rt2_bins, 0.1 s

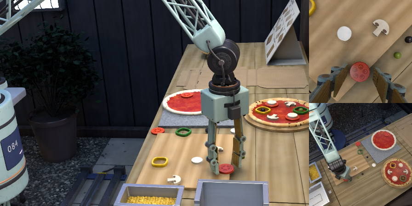R 877 -47 40, 0 0 -100, 82 57 0, 66. Camera 973 -1309 780, -22 90 -39, 98 20 -8

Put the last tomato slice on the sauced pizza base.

0 128 128 128 128 128 128 159
